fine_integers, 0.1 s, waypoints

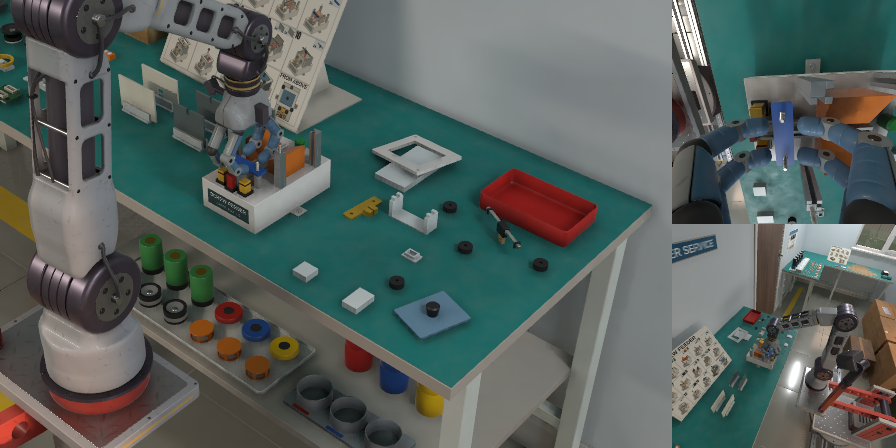R 695 33 92, 0 0 -100, 100 -4 0, 27, tips 18 -22 130, 18 21 130, -18 21 130, -18 -21 130. Base. Camera -389 -1053 1100, 62 51 -59, 64 -76 2
69466,3342,9226,22596,21781,58,2703,1842,-2185,13009,1842,2118,12989,-1842,2137,13004,-1842,-2142,13036,0,0,0

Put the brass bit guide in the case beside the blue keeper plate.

69466,3343,9325,22688,21685,59,2768,1842,-2179,13009,1842,2226,12985,-1842,2164,12997,-1842,-2169,13029,1,25,1
